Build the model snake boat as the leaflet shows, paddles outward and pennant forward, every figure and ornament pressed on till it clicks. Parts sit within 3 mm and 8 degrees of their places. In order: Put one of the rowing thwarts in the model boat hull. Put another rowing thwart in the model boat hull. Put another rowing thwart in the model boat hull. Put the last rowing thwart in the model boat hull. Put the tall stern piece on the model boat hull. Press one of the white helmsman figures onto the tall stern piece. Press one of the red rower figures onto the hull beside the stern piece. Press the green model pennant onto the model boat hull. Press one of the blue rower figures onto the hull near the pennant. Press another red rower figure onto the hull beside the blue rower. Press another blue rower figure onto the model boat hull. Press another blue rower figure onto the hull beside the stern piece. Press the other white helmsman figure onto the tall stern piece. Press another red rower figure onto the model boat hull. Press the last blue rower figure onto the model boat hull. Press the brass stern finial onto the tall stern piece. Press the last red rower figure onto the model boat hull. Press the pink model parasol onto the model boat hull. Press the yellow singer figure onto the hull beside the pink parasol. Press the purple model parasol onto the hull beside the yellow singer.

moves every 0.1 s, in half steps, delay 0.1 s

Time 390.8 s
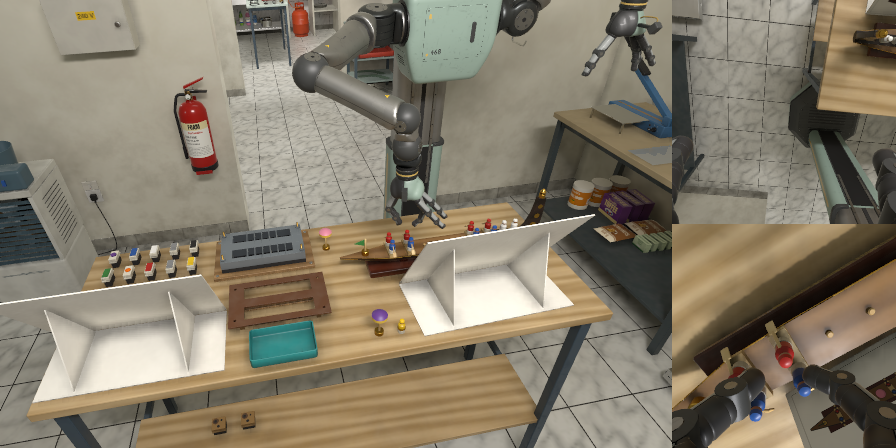C536 R542679497506600499596494474027t500477645i523603629m500521646r477600631e478583531 L685592548500600500402500479126t500576645i523398629m500426647r477398629e695502623

R471484514500498500500
R463486515499486498500
R459488517497472499500t500498500m500502500
R456490518498466501500t500494500m500506500
R457494518498464501500t500491500m500509500
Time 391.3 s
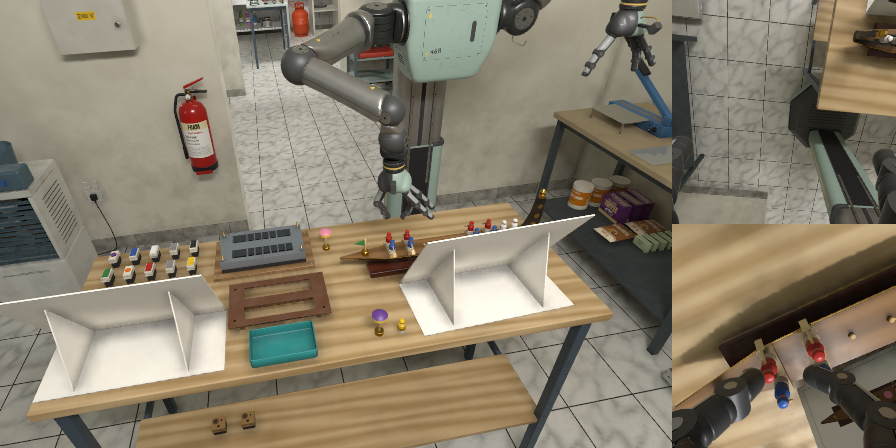C536 R532676501506600499599493491030t500475645i523603629m500523646r477600631e469579537 L685592548500600500402500479126t500576645i523398629m500426647r477398629e695501623

R460496514498462501500t500489500m500511500
R462496513500462500500t500489500m500510500
R462498513501462502500
R462500513499462503500
R460500512498462501500t500498500
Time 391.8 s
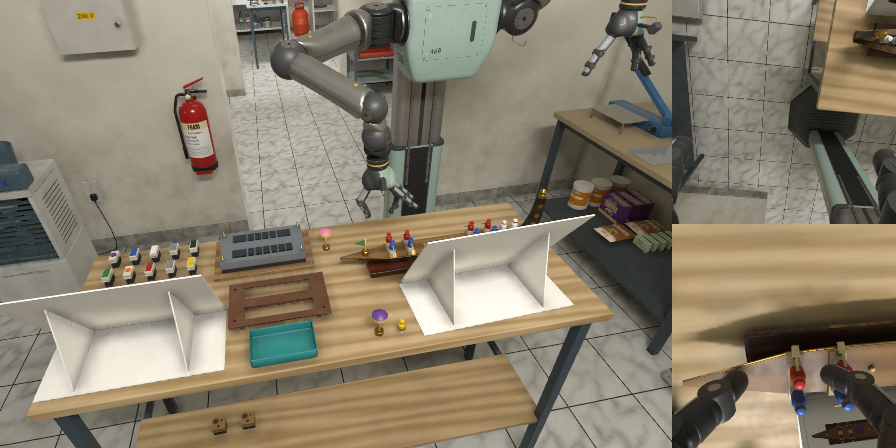C536 R522676504506600500596494527054t500463645i523603629m500535646r477600631e462578544 L685592548500600500402500479126t500576645i523398629m500426647r477398629e695501623

R460500512498462501500
R460500512498462501500
R462500512498462501500
R462502512498462501500
R463502509498462501500
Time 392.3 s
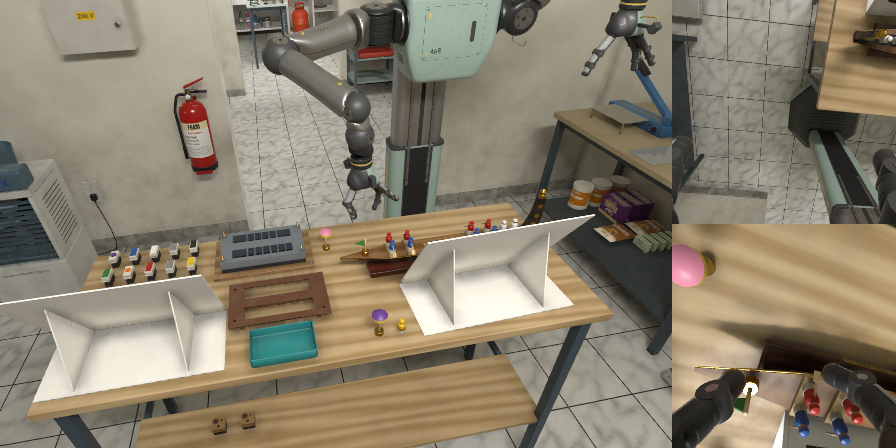C536 R511676506505600501580495560055t500463645i523603629m500536646r477600631e456577551 L685592548500600500402500479126t500576645i523398629m500426647r477398629e695501623

R463502509499462503500
R463502509499462503500
R463504511498462501500
R465504510498462501500
R465504510499462503500
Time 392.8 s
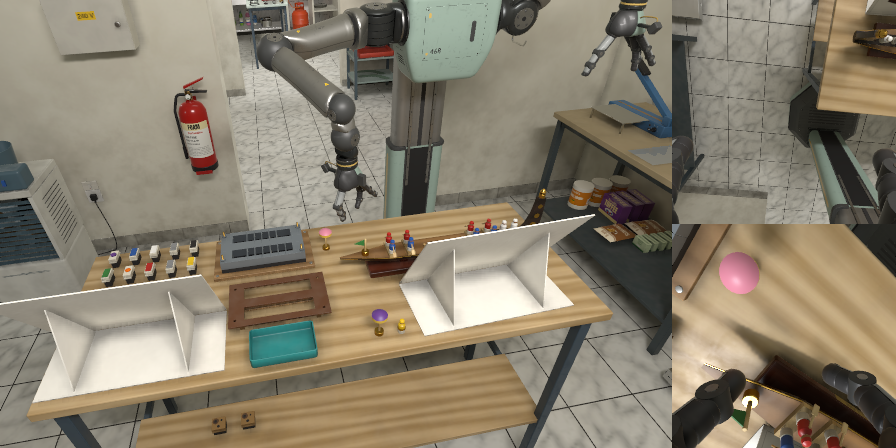C536 R501678508504600501554497584055t500463645i523603629m500536646r477600631e452576556 L685592548500600500402500479126t500576645i523398629m500426647r477398629e695501623

R464504508499462503500
R466504507497464503500
R471504508497462503500
R473506509499462503500
R473508507499462503500
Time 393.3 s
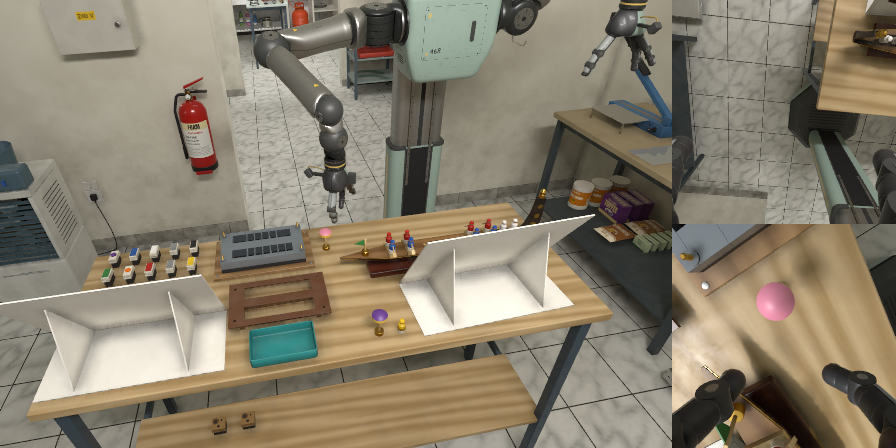C536 R492679510501600501520499598055t500463645i523603629m500536646r477600631e449576561 L685592548500600500402500479126t500576645i523398629m500426647r477398629e695501623

R474514506498466501500e496494506
R476518505498472501500
R479524507498482501500
R480530508
R483528505
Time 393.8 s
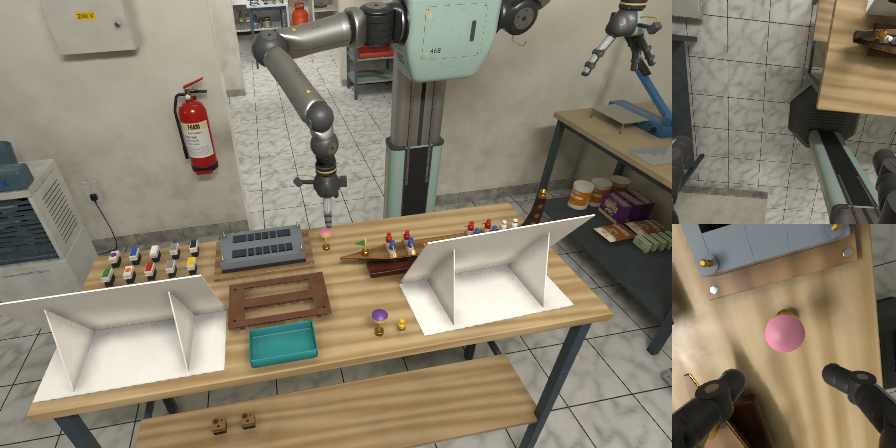C536 R485686511500600500499500600055t500463645i523603629m500536646r477600631e448576563 L685592548500600500402500479126t500576645i523398629m500426647r477398629e695501623

R488522503
R493514503
R497506503
R499502503
hold
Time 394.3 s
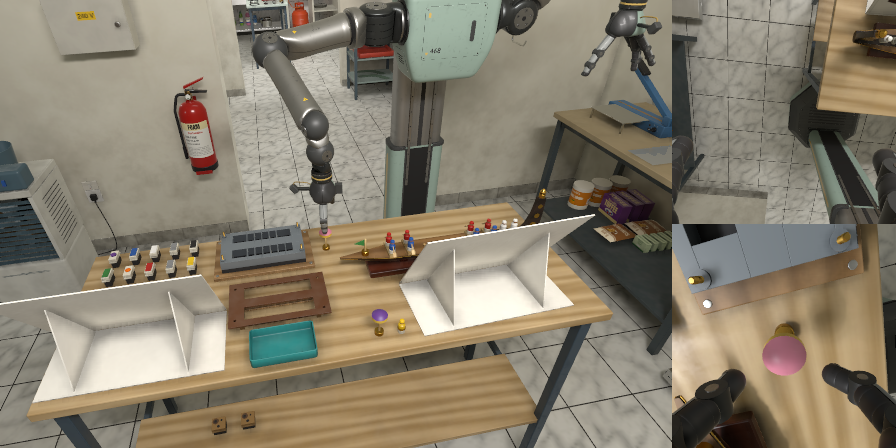C536 R483690511500600500499500600055t500463645i523603629m500536646r477600631e448577563 L685592548500600500402500479126t500576645i523398629m500426647r477398629e695501623

hold
R500500504501500502500
R500504504
R500514504
R501522502
R501528502
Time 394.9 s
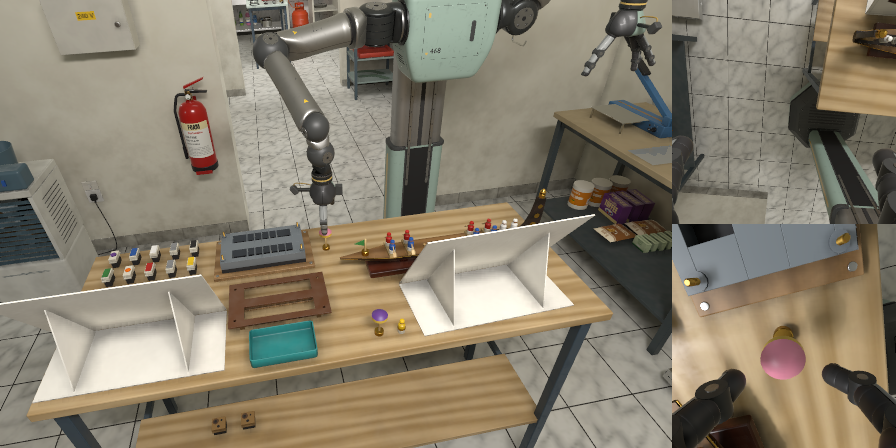C536 R483692512499600500499500600055t500463645i523603629m500536646r477600631e449578561 L685592548500600500402500479126t500576645i523398629m500426647r477398629e695501623

R503532501
R501534502
R502534504
R501532502
R501530502t500502500m500498500r500503498
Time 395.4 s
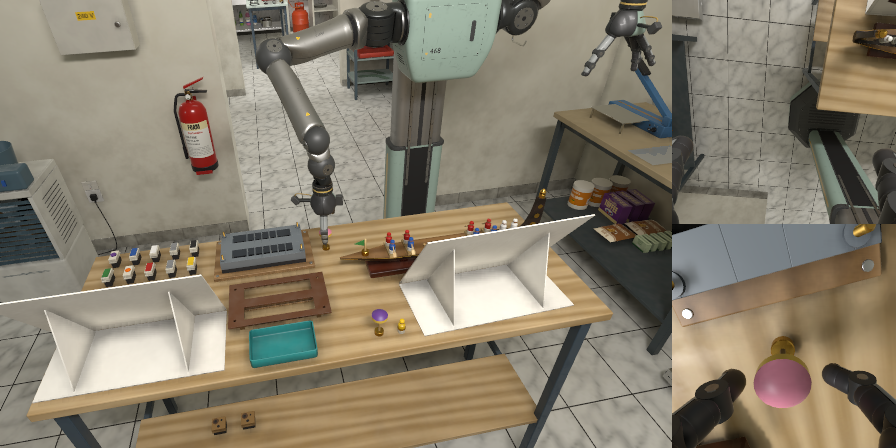C536 R483702511500600500499500600055t500463645i523603629m500536646r477600631e452581558 L685592548500600500402500479126t500576645i523398629m500426647r477398629e695501623

R501526502t500505500m500495500
R502522504
R499520503t500505500m500495500
R501516502t500505500m500495500
R501512502t500505500m500495500
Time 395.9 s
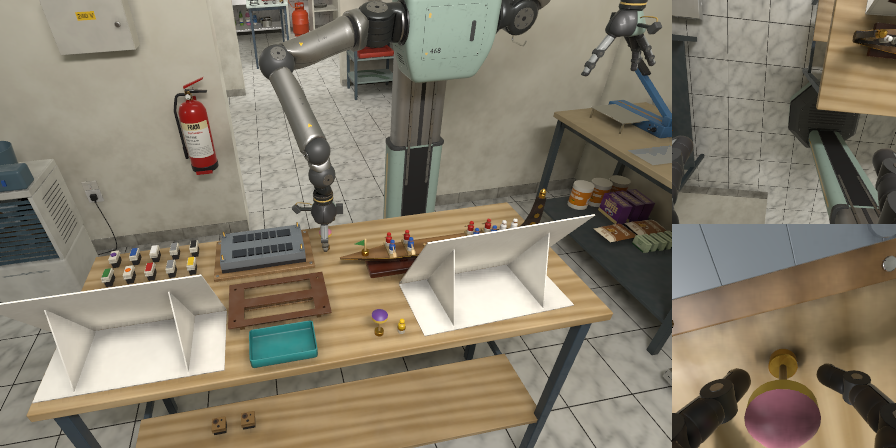C536 R483709511500600500499500600046t500467645i523603629m500531647r477602629e454584556 L685592548500600500402500479126t500576645i523398629m500426647r477398629e695501623

R501510502t500503499m500495499
R501508502t500513496i500496504m500481494r500496503
R501504502t500502500i500500501m500499500r500501500
Rt500508499i500498502m500490498r500498502
Rt500496502i500501499m500508503r500502498
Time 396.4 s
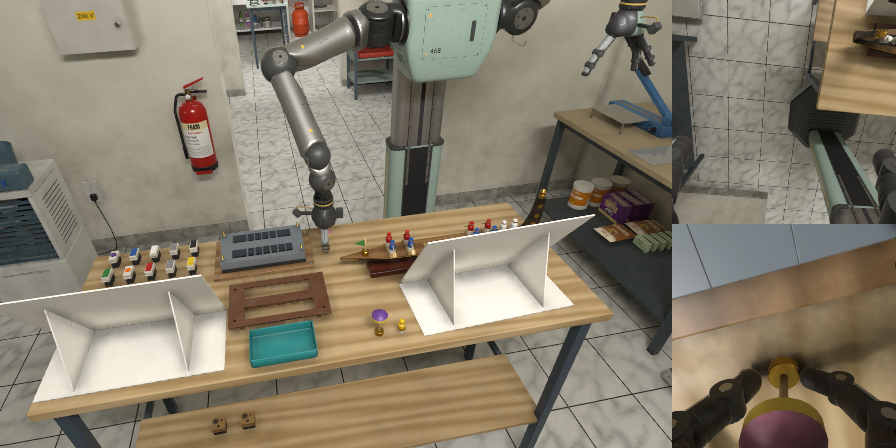C536 R483711511500600500499500600026t500475643i523602630m500519644r477601630e454585555 L685592548500600500402500479126t500576645i523398629m500426647r477398629e695501623

Rt500497501m500506502
Ri500502498
Rt500501501m500499501
Rt500504500m500495500
hold
